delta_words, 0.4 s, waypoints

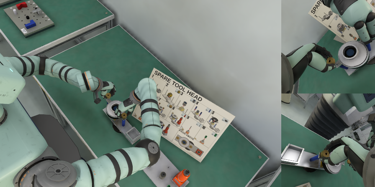R 14 943 499, 0 100 0, -96 0 -29, 19, tips 13 24 104, 20 57 105, 6 55 105. L -67 922 590, 0 100 0, -76 0 -66, 20, tips 13 -23 104, 21 -55 105, 6 -56 105. Base. Camera 1080, 8 83 55, 100 -10 0

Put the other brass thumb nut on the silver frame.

R down 1 near 1 tipaway 0 close 14t502511497i499495499m500495498 L down 2 away 1 tipaway 0 close 14t501489497i499506498m500505498 B500500500
